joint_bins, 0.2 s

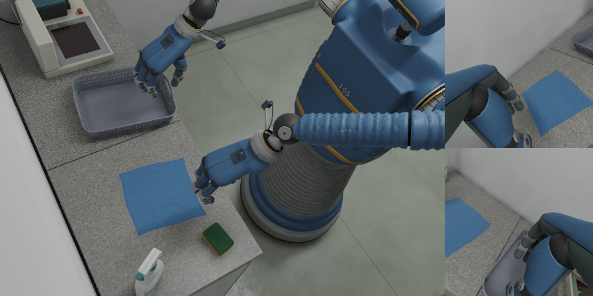R joints 134 44 43 105 -96 -47 59, 738 -303 1073, -2 -1 -100, 100 4 -2, 60, tips 27 29 198, 37 113 200, 7 116 200, -22 116 194. L joints 135 20 40 97 -81 -36 60, 757 109 1090, -2 1 -100, -98 19 2, 59, tips 27 -30 198, 37 -113 200, 7 -116 200, -22 -116 194. Torso joints 269. Camera 1194 505 2199, -39 -38 -84, -85 51 16

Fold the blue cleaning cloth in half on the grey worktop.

116 110 133 114 131 132 133 78 128 133 128 128 128 128 128 127 128 128 127 128 114 126 133 112 132 131 110 77 128 123 128 128 128 128 128 129 128 128 129 128 128
